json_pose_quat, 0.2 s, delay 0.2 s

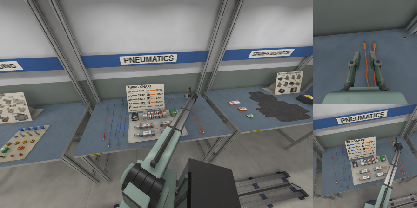R -102 -1060 69, 29 -77 -57, -94 -35 0, 25. Base. Camera -23 88 852, 20 -74 -65, -96 -27 0
{"arm": {"position": [-0.102, -1.060, 0.069], "rotation": [0.262, 0.728, -0.507, 0.381], "gripper": 0.025}, "base": [0.000, 0.000, 0.000]}

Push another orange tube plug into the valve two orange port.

{"arm": {"position": [-0.092, -1.086, 0.049], "rotation": [0.261, 0.733, -0.503, 0.377]}}
